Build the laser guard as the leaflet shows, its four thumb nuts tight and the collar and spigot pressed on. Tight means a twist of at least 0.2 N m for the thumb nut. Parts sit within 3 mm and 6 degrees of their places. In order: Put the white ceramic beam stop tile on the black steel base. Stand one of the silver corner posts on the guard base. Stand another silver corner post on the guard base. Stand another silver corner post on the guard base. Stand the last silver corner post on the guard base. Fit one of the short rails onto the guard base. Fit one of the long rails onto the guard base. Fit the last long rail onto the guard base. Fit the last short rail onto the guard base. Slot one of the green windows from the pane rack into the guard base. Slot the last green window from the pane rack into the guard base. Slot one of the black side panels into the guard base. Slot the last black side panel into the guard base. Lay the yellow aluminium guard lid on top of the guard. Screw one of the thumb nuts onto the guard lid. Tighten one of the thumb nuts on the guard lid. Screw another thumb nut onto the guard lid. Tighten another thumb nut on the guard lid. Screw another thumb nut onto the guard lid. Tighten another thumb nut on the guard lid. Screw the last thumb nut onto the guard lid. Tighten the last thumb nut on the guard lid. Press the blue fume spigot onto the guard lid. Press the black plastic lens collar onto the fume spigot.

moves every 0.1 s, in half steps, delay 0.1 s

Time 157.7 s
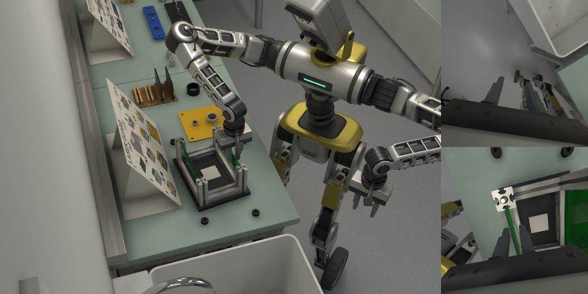C547 R510850561500600500408500461020e469763611 L604837494500600500417500556044e674775511

R486412514500502500500
R470420532
R452440552500502500500
R435462569502504499500e484536616
R429480580
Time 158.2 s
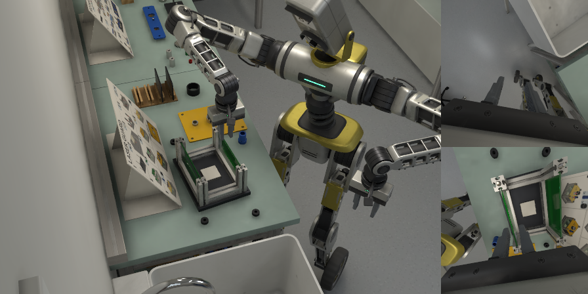C547 R502830570500600499407500463020e468759629 L604837494500600500417500556044e674775511

R426494584500502500500
R428504585501502502500
R430510588503504501500
R432510590
R433510591501502502500
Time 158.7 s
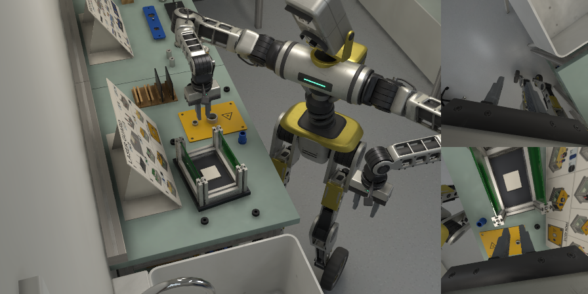C547 R483829592501600499406501465020e469781660 L604837494500600500417500556044e674775511

R437512594501504502500e554614565
R442512597e560588558
R445512600e565552560
R448512601503504501500e568524561
R451510604e567504559
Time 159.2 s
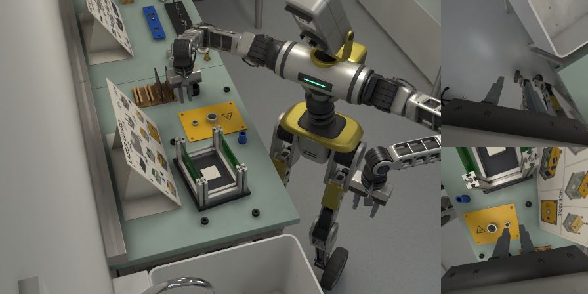C547 R468832617501600498406500467020e483808679 L604836494500600500417500556044e674775511

R454508607503504503500e567502553
R459508607e562502542
R461510608503504501500e560502536
R464512609e555504530
R468512610503502501500
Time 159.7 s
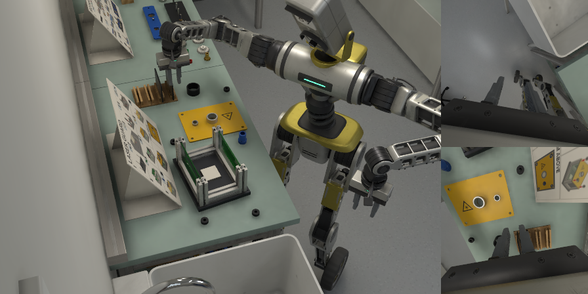C547 R457835645501600499405500470020e501810692 L604837494500600500417500556044e674775511

R471514611503504501500
R473520610
R476530600
R480542585503502501500
R487548559
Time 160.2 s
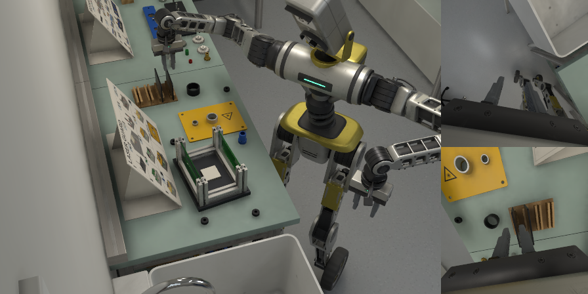C547 R451840672501600499404500472020e512812697 L604836494500600500417500556044e674775511

R493544531503502501500
R497530510e507518495
R498514501
hold
hold
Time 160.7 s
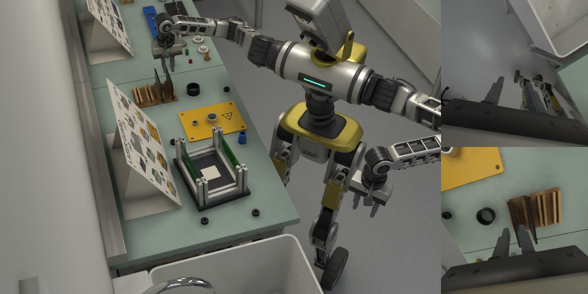C547 R450849678500600500404500473020e516815697 L604836494500600500417500556044e674775511

hold
R498512501501500502500
R498528501
R500544500
R501552502
R501544502e509520494
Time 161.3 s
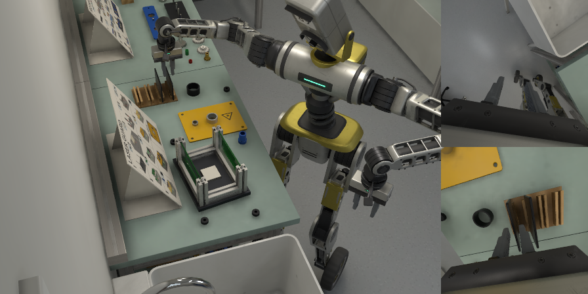C547 R449854678500600500404500473020e517816697 L604837494500600500417500556044e674775511

R500530500e503522492
R499516498e502514495
Re501504497
hold
R503500501500500500480
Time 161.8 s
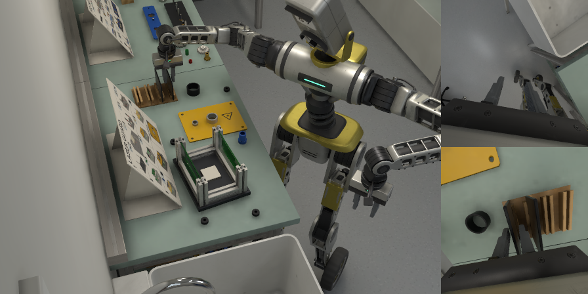C547 R449861678499600500404499473020e518820695 L604836494500600500417500556044e674775511

hold
R500498500
hold
hold
R500500500
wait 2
R500484500
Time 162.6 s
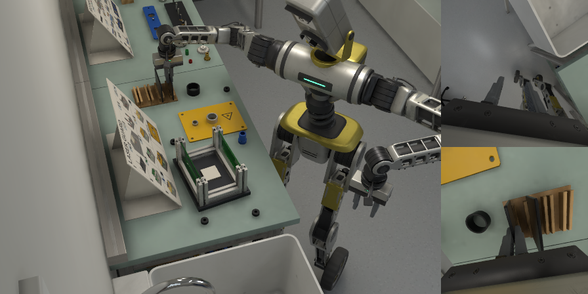C547 R450861678499600500404499473004e519820695 L604836494500600500417500556044e674775511

R500466500
R500438500
R499416498
R499412487502510499500
R499420470502520499500
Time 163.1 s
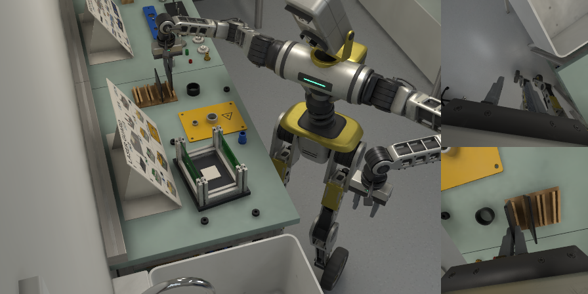C547 R449846678499600500403499474004e516816696 L604836494500600500417500556044e674775511

R497434443500530500500e461464499
R496446420500534500500e459454499
R498460408499536498500e454460493
R500466403497538499500e448472482
R504470402498538501500e445474477
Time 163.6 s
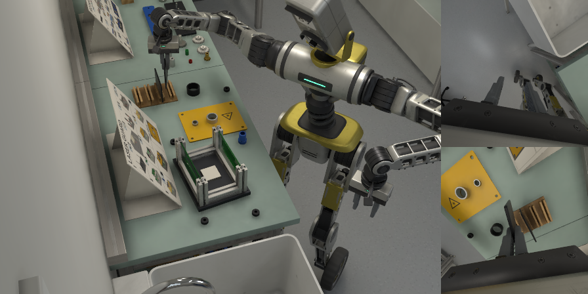C547 R449831659500600501400500503004e505807695 L604837494500600500417500556044e674775511

R507474400500538500500e444474473
R512474400500538500500e445476470
R519472402500538500500e445478466
R526472403498538501500e445476460
R529474406497538499500
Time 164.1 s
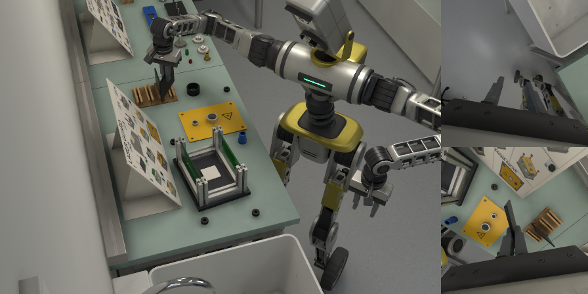C547 R452824633500600501407499537004e490800688 L604836494500600500417500556044e674775511

R534474409499536498500
R541474408500536500500
R546474410500538500500e450476440 Le500498500
R549474413499538498500e456470438
R553476416497538499500
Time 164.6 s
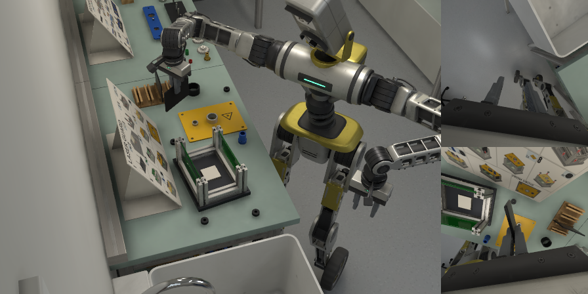C547 R463817608500600501424499565004e476793674 L604836494500600500417500556044e674775511

R558484419498538501500
R559498422500538500500e475448443
R556518430499536498500e483446451
R540542449497534499500
R524562469498530501500
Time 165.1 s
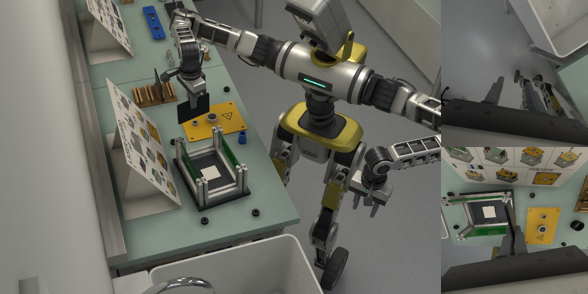C547 R477817588500600501450499587004e468780658 L604836494500600500417500556044e674775511

R512560487500520500500
R505542496
R500520500
R498506501
hold
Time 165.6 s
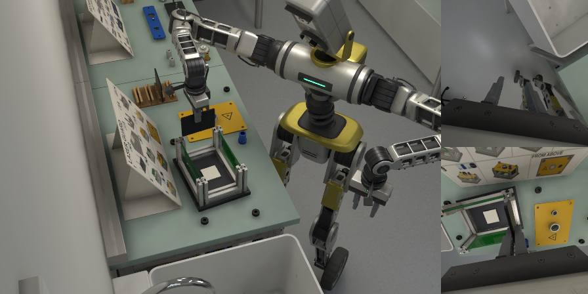C547 R480828586500600501461499592004e467780656 L604836494500600500417500556044e674775511

R500500500500502500500
hold
hold
R500510500497498499500
R500520500
R500526500
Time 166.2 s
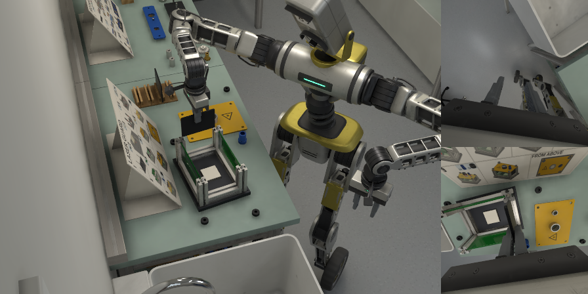C547 R480829586501600500461500592004e467780656 L604837494500600500417500556044e674775511

R500532500
R502552499e501498502
R500570500e499498498
R499574498e498496494
R500572500
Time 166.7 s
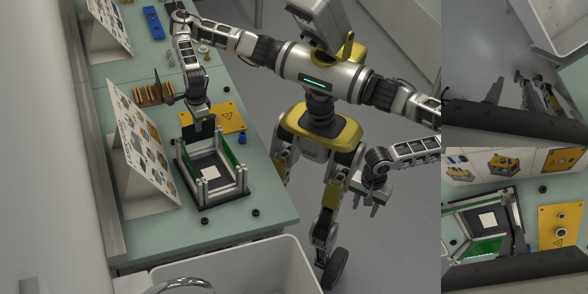C547 R480841585501600500461501592004e467781657 L604836494500600500417500556044e674775511

R500550500
R501530502
R500512500
hold
R500500500
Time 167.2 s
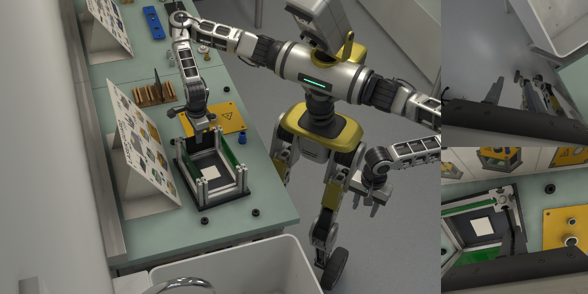C547 R480853586501600500461501592004e466781655 L604836494500600500417500556044e674775511

hold
R500500500500500500516
hold
hold
hold
R500498500
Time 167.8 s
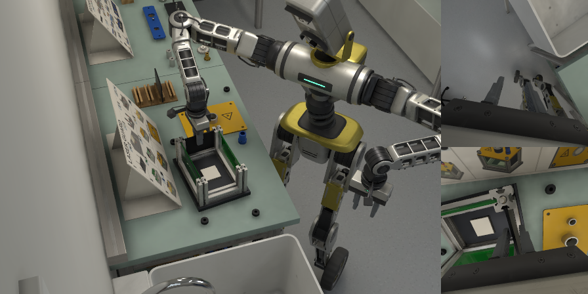C547 R480853585501600499461501592020e466781655 L604837494500600500417500556044e674775511

R500486500
R500468500
R500450500
R495442504500496500500
R481452518501488497500
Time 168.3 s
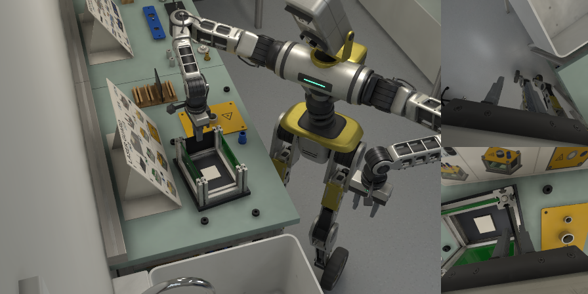C547 R480845585501600499461501592020e467780657 L604836494500600500417500556044e674775511

R467470535503478497500
R452484552503470497500
R441490562505466496500
R437494568504464494500
R438498570505464496500
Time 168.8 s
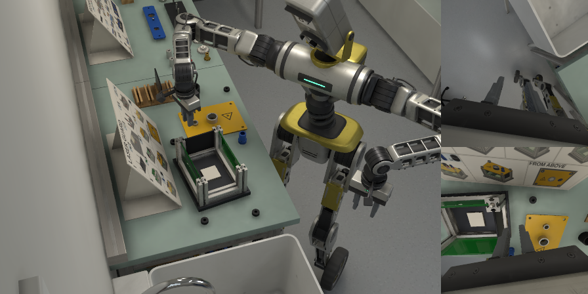C547 R468838598504600502440501580020e473795669 L604836494500600500417500556044e674775511

R442500575505464496500
R444498576506464498500e526536526
R448498579507464497500e526522528
R451498582507462497500e526514528
R455498582507462497500e524504527
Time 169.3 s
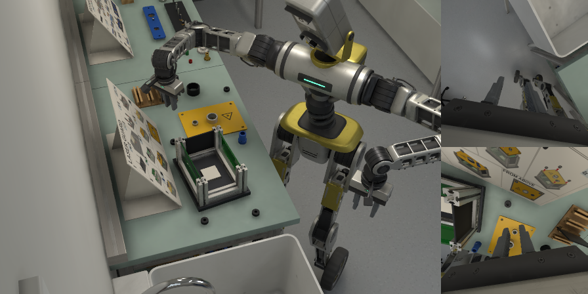C547 R455838615507600507419501558020e479804675 L604836494500600500417500556044e674775511

R459500585508464499500e525492531
R464498588506464500500e532490537
R467498591506464500500e534488536
R473498593509462501500e536490535
R476498591509462501500e537494533
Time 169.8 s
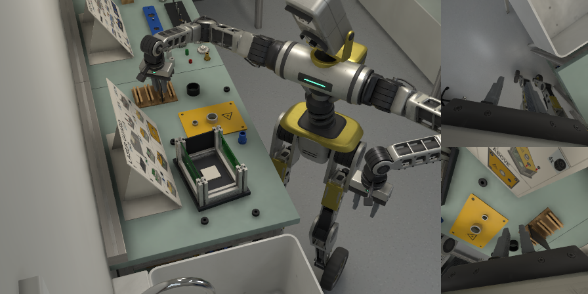C547 R445838639505599514404501528020e487804684 L604836494500600500417500556044e674775511

R481498592506464500500
R485500592506464500500
R488506593509462501500e539520521
R489514591509462501500e542530518
R492530577507466501500e540532514
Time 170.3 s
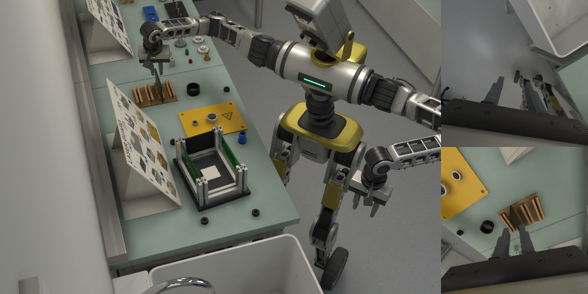C547 R440838666499598522400501491020e499807692 L604836494500600500417500556044e674775511

R495542558505470502500e536532509
R497542531504480500500e524536501
R499534509502490499500
R499520498
R500508500
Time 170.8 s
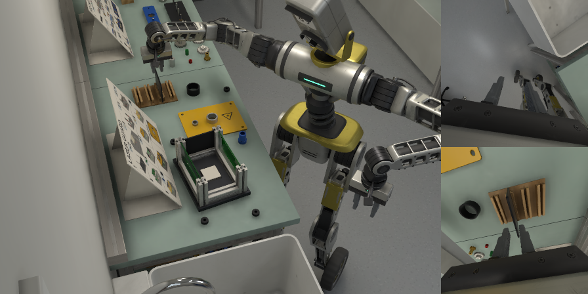C547 R439847676494597524404501472020e505813693 L604837494500600500417500556044e674775511

hold
R500500500
R499502498
R499512498501500502500
R500526500
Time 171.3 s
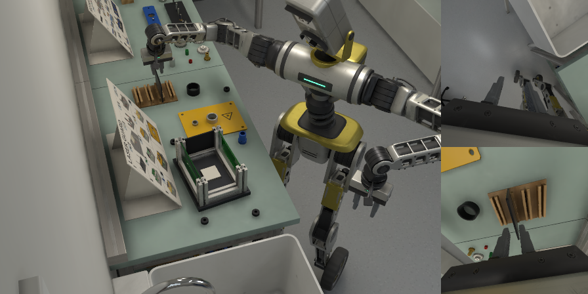C547 R439848676494597524404501472020e505814693 L604836494500600500417500556044e674775511

R500544500499500503500
R500552500
R500544500
R500530500
R500514500
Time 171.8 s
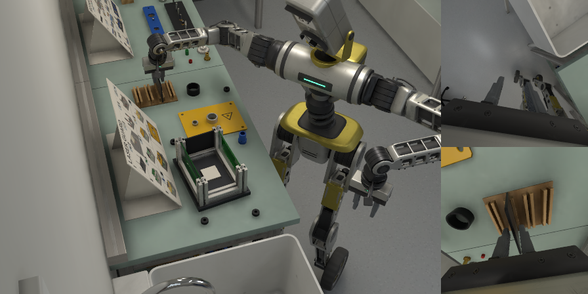C547 R439859676493597524404499472020e507816693 L604836494500600500417500556044e674775511

R500504500
hold
R500500500500500500480
hold
hold
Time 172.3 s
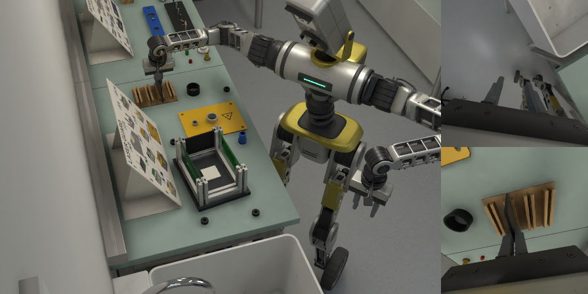C547 R439860676493597524404499472004e508816693 L604836494500600500417500556044e674775511

hold
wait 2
R500486500
R500468500
R499446498
R502434495500498500500
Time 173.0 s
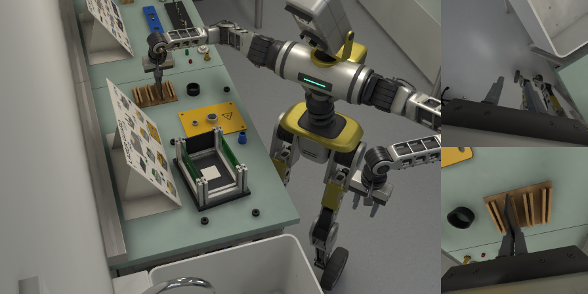C547 R439856676493597524404499472004e507816693 L604836494500600500417500556044e674775511

R508438477500490500500
R516450455500480500500
R526458429502474499500
R534462413502470499500
R536466406500468500500e472484490
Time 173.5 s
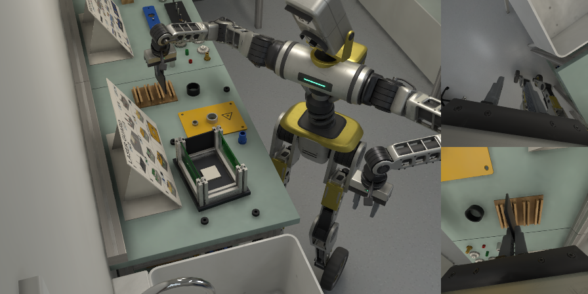C547 R443841664489597523409499458004e504813693 L604836494500600500417500556044e674775511

R537468403499468498500e467470492
R537468403499468498500e458460487
R536468402499468498500e451460479
R536468402497468499500e448462471
R537466403497468499500e445460466
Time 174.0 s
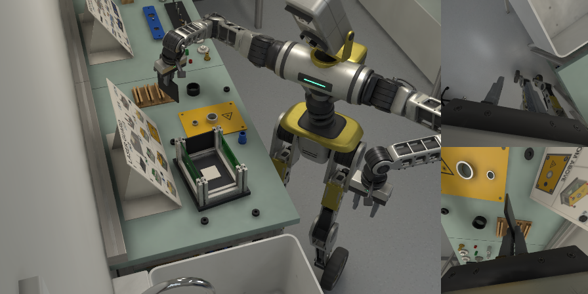C547 R453833639483597519426500433004e495805690 L604836494500600500417500556044e674775511

R539468403498468501500
R538468401500470500500
R535470404499470498500
R532472414499472498500
R524478436499478498500
